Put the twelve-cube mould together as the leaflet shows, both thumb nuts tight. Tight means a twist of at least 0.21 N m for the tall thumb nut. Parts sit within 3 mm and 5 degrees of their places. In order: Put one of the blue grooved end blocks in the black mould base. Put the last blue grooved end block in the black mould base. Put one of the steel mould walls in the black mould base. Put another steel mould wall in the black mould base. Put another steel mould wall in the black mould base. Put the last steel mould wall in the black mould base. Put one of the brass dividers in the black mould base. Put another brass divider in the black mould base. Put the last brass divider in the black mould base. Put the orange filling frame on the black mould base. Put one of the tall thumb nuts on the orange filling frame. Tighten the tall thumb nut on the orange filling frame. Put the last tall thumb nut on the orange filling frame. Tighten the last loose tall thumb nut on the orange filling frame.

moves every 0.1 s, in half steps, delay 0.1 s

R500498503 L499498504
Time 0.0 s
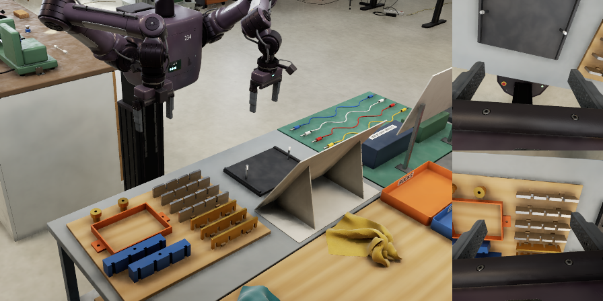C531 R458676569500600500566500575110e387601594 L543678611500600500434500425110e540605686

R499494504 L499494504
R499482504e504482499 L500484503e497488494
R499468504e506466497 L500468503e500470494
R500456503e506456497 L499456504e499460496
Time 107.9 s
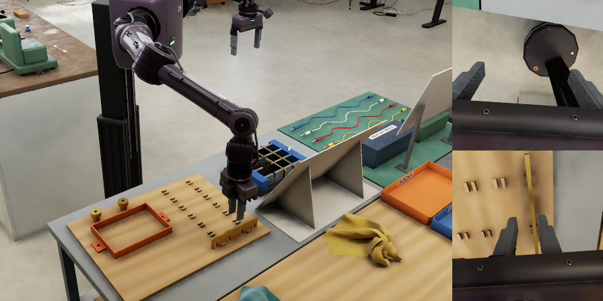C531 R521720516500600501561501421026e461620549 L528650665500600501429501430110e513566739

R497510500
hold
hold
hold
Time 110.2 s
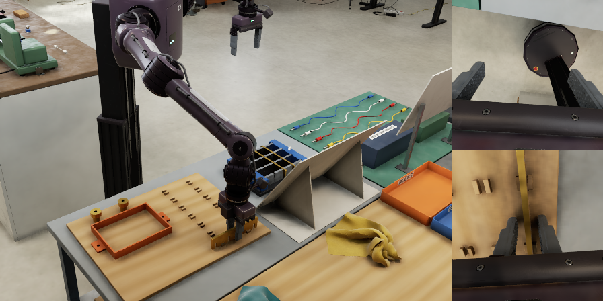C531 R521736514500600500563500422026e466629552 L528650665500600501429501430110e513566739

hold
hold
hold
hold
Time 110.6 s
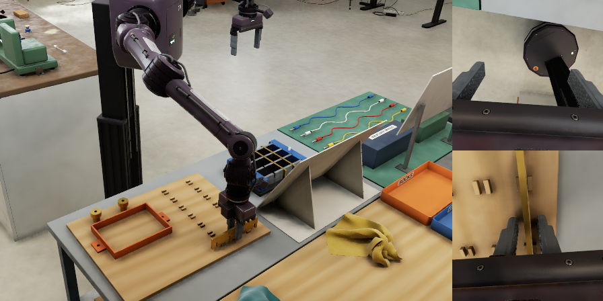C531 R521736514500600501563500422018e466629552 L528650665500600501429501430110e513566739

hold
hold
R497496503
R497486503
R497472503
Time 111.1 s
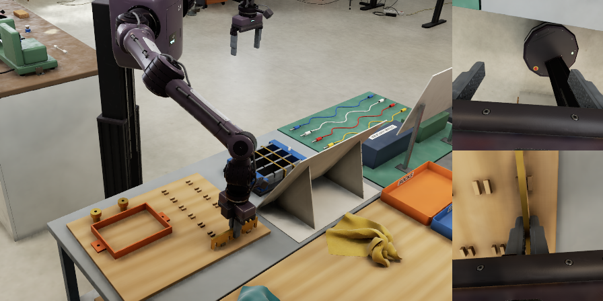C531 R521736514500600500563500422006e466629552 L528650665500600501429501430110e513566739

R497454503
R497440503
R497444503
R497460503
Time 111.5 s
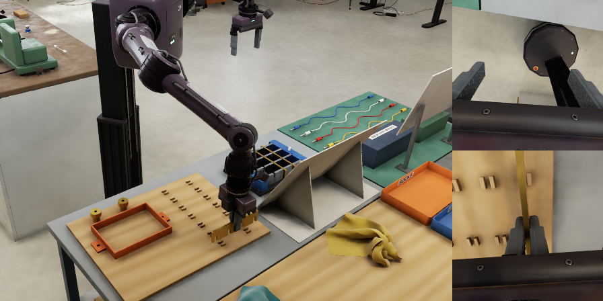C531 R521728514500600500563500422006e463624550 L528650665500600501429501430110e513566739

R497478503
hold
hold
hold
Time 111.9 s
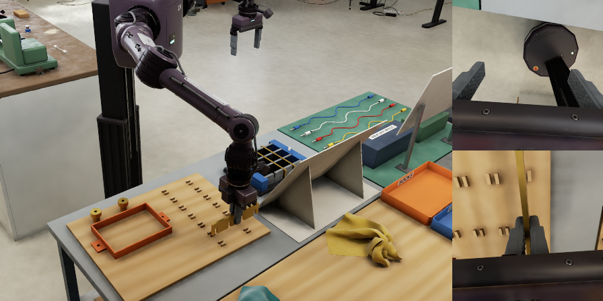C531 R521723514500600501563500422006e462622549 L528650665500600501429501430110e513566739

R496484510500508500500
R493472521500516500500
R488468544499524499500
R483474567500532500500
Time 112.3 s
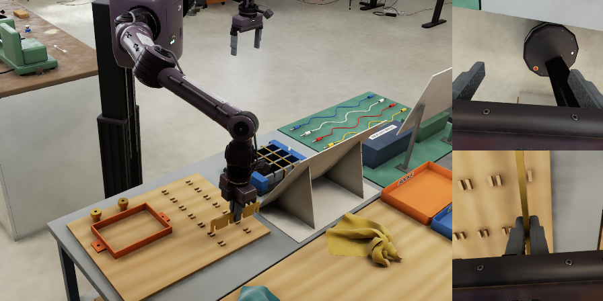C531 R520720516500600501558501418006e460621549 L528650665500600501429501430110e513566739

R477480587500536500500
R476488602500538500500
R480492609500546500500
R488494611501552501500e493498499
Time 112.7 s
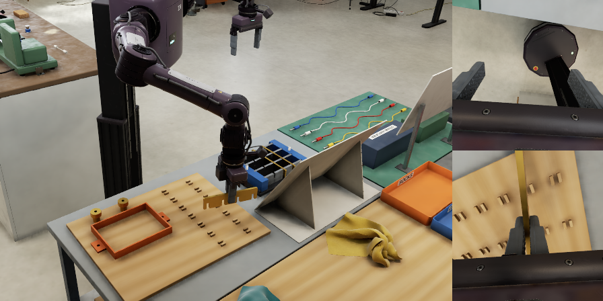C531 R516717533500600500534500406006e448620545 L528650665500600501429501430110e513566739

R499496610501558501500
R512500609500560500500
R524502607500560500500
R536500604501560499500
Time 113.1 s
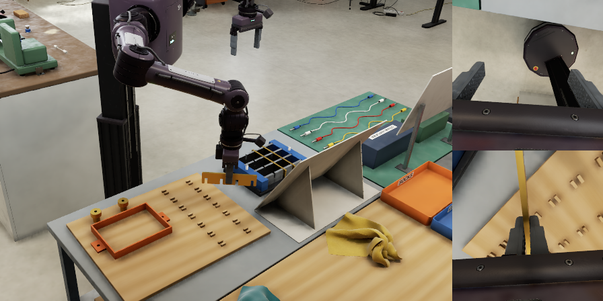C531 R517717560500600500487500401006e452621546 L528650665500600501429501430110e513566739

R545498597501556499500
R552496593500552500500e584504531
R556494585500548500500e587500537
R558494578500542500500
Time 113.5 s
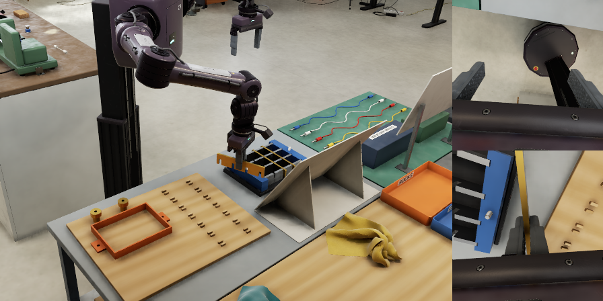C531 R527717578500600500451500413006e464622550 L528650665500600501429501430110e513566739

R552496573500534500500
R545500566500528500500
R535510553501522499500
R526518539500516497500
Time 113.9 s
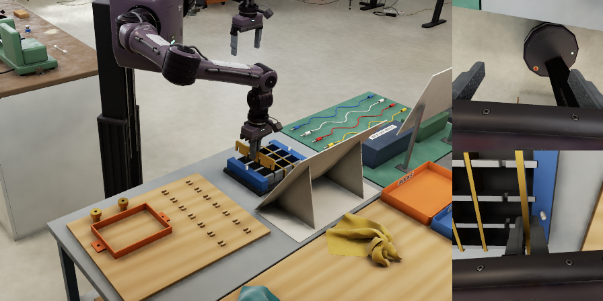C531 R539718594499600500429500429006e479624559 L528650665500600501429501430110e513566739

R512520522
R504516510500502500500
R500510503
hold
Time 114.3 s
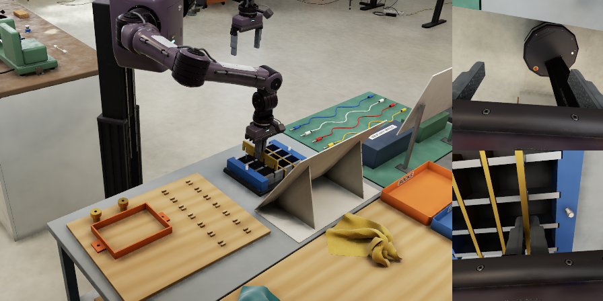C531 R543722600500600500424500435006e484627563 L528650665500600501429501430110e513566739

hold
hold
R499504501
R500514500
R500520500
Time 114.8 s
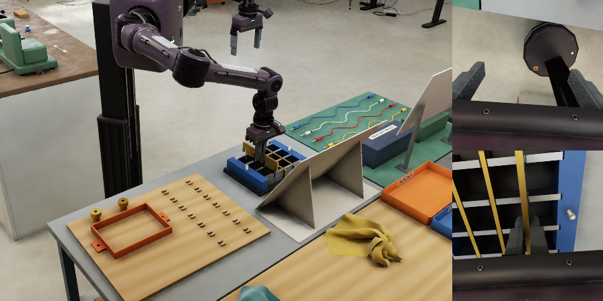C531 R543723599500600500424500435006e484627564 L528650665500600501429501430110e513566739

R499522501
R499520501499500499500
R500514500
R497506503
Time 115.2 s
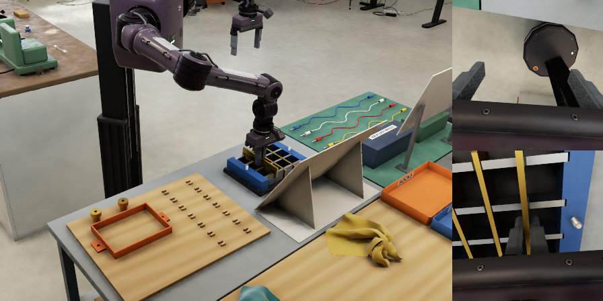C531 R543729599500600500424500435006e485630565 L528650665500600501429501430110e513566739

R494502503
R496500504
R497500503
R499504501
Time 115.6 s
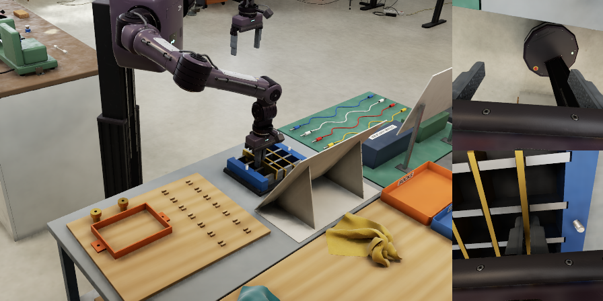C531 R543731599500600500424500435006e485631565 L528650665500600501429501430110e513566739

R500506500
R499508501
R499510501
R499510501
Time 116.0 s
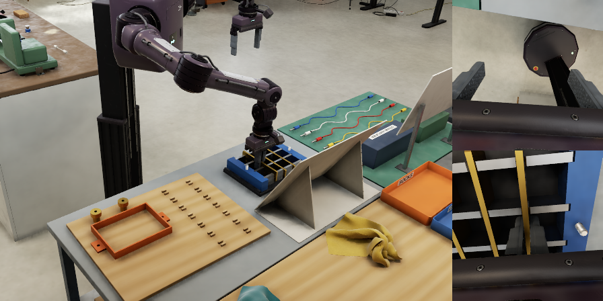C531 R543733599500600500424500435006e485632565 L528650665500600501429501430110e513566739

R499506501
R499502501
hold
hold
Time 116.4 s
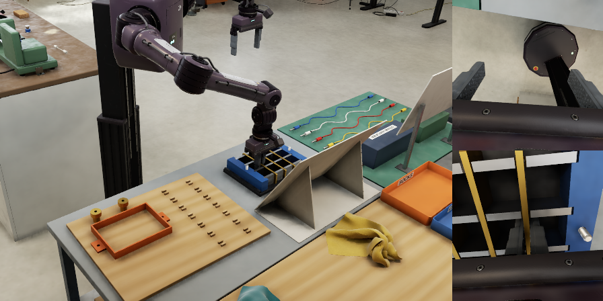C531 R543735599500600500424500435006e485633566 L528650665500600501429501430110e513566739

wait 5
R499498501500500500516
hold
hold
hold
R497500500
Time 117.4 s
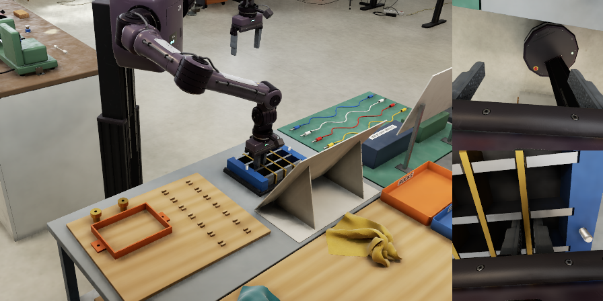C531 R544735599500600500424500435022e486633566 L528650665500600501429501430110e513566739

hold
R496492501
R496478501
R496458501
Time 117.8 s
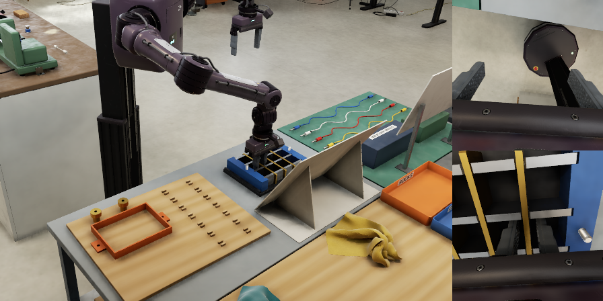C531 R543734599500600500424500435022e485632565 L528650665500600501429501430110e513566739

R497440500
R491432494500502500500e488466486
R474440486500506500500e481468479
R456458474500512500506
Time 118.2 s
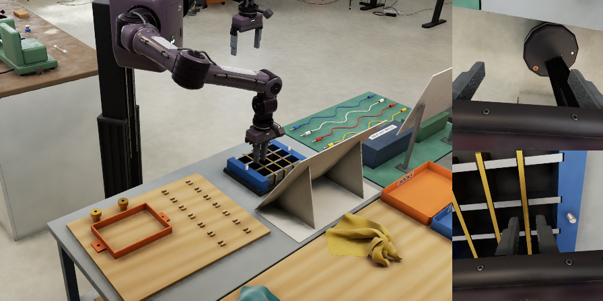C531 R542723598500600500424500435022e483627563 L528650665500600501429501430110e513566739

R434480459500520500500
R421492449500528500500
R413500446501532501500
R413500449501534501500
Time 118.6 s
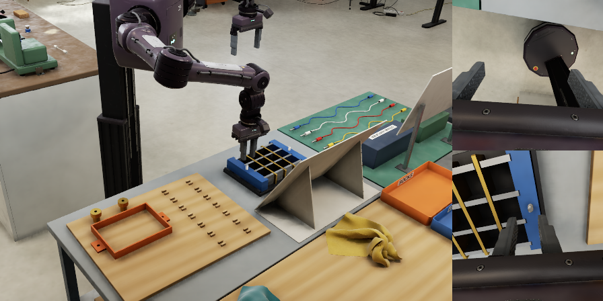C531 R530717590501600500415501447028e470624553 L528650665500600501429501430110e513566739

R416498449500534500500
R420496450499534501500
R423498453499536501500
R426498456500536500500
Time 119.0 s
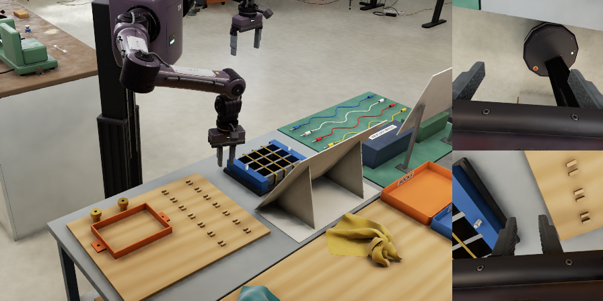C531 R509717577501600500403501474028e444624545 L528650665500600501429501430110e513566739

R426500456500534500500
R427500457499534501500
R429500459500536503500
R430498457500536500500
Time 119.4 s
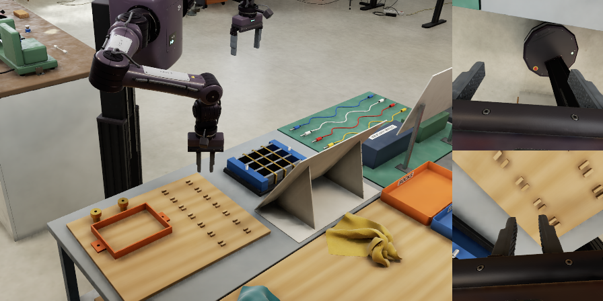C531 R493717567500600500400500501028e425623545 L528650665500600501429501430110e513566739

R430498457500534500500
R430498457500534500500
R429498456500536500500
R427498454500536500500e427496527
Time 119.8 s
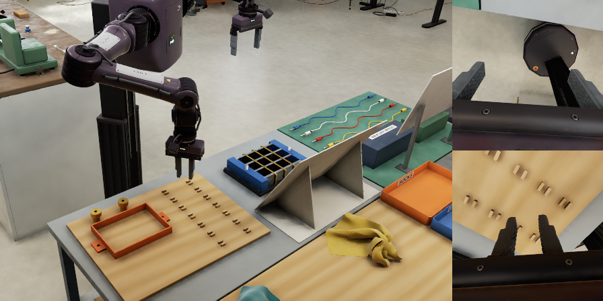C531 R479717558500600500403500525028e411622548 L528650665500600501429501430110e513566739

R426498453500534500500e430500529
R421498452500534500500e433498535
R417498450499536501500e436496538
R413498449499534501500
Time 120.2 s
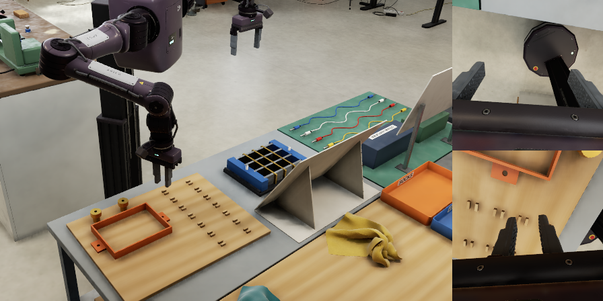C531 R463717547501600500413500550028e394621555 L528650665500600501429501430110e513566739

R412496448500532500500
R417500450500530500500
R427508457500524500500
R443518467500518500500
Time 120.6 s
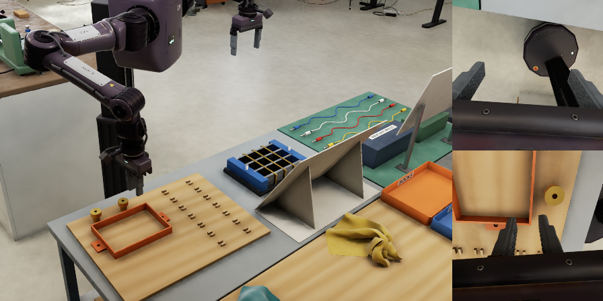C531 R444717536500600500429500570028e382619565 L528650665500600501429501430110e513566739

R460528475499512501500e497508503
R477532486499508501500
R490526496
R494516500
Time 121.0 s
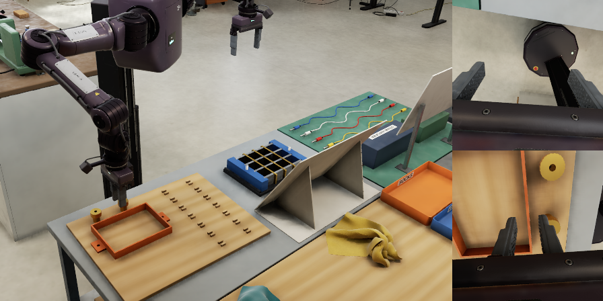C531 R435723530500600500436500577028e380619566 L528650665500600501429501430110e513566739

hold
hold
hold
hold
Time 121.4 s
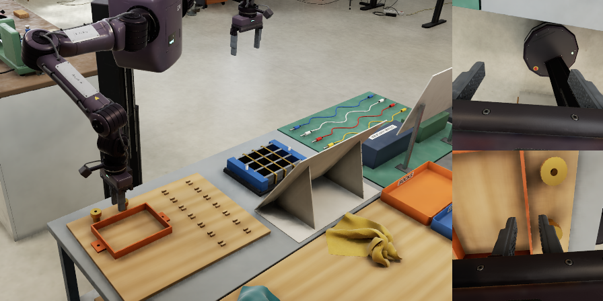C531 R434726530500600500437500577028e381619566 L528650665500600501429501430110e513566739

R501514504
R503530506
R503538503
R501542501
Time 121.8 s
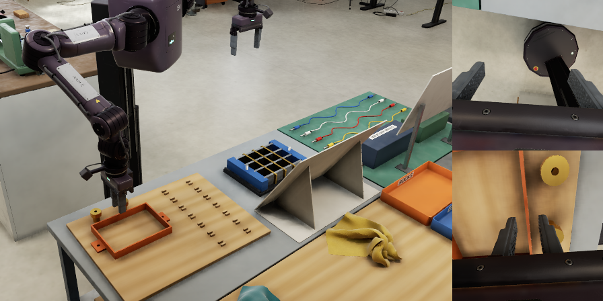C531 R435729530500600500437500577028e382620565 L528650665500600501429501430110e513566739

R499536501
R499524501e510510493 Le503500497
R499510501
hold
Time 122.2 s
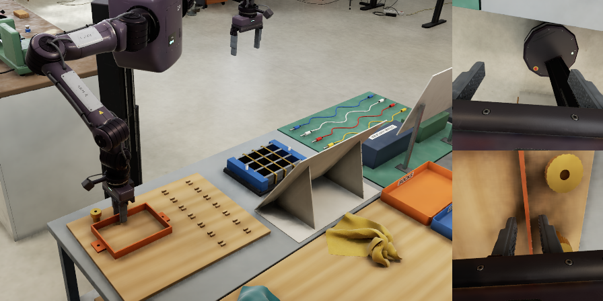C531 R435737530500600500437500577028e385622562 L528650665500600501429501430110e513566739

hold
R499498504500500500472
hold
hold
hold
